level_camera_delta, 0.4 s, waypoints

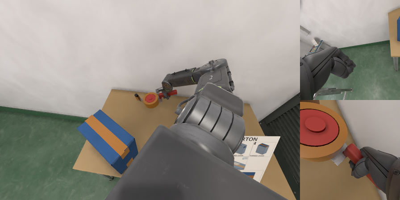R 116 677 567, 18 92 -35, -17 39 91, 0, tips -1 42 92, 17 32 74, 5 29 66, -7 23 67, -17 28 73. L -553 388 -55, 0 100 0, 58 0 -82, 0, tips 12 -37 100, 19 -42 106, 3 -40 104, -10 -42 102, -24 -43 92. Base. Head -55 50. Camera 791, 0 77 64, 100 0 0

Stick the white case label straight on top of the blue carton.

R507566498497505503500t506525485i498494491m500496497r501498497l504496494 L500500500t497502501i501500500m500499501l500500500
